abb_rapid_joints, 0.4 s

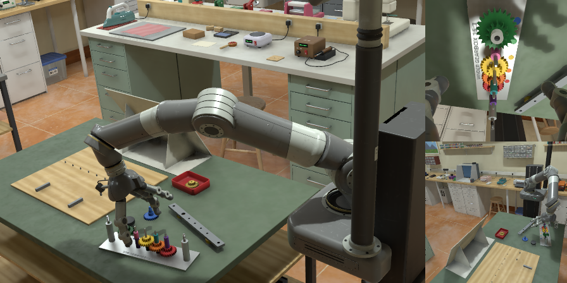R joints -51 56 -39 70 0 100 56, 575 303 104, -29 -11 -95, 25 -97 4, 136, tips 0 -81 176, 30 121 160, 0 78 178, -30 125 157. Torso joints 782. Base. Camera -591 1182 1042, 63 -65 -43, -74 -66 -8
MoveAbsJ [-50.6,55.8,-38.8,69.9,0.3,100.4,55.9], vmax, fine, tool0;
g_MoveTo 135.7;
Set_thumb [0.0,-81.2,176.4];
Set_index [30.3,121.2,160.1];
Set_middle [0.0,77.7,178.4];
Set_ring [-30.3,124.6,156.9];
Set_torso [781.9];
Set_base [0.0,0.0,0.0];

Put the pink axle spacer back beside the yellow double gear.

MoveAbsJ [-53.2,52.6,-40.5,75.6,5.9,90.0,59.0], vmax, fine, tool0;
g_MoveTo 106.6;
Set_thumb [0.0,-70.0,176.0];
Set_index [30.3,125.8,155.6];
Set_middle [0.0,57.7,177.8];
Set_ring [-30.3,124.4,156.6];
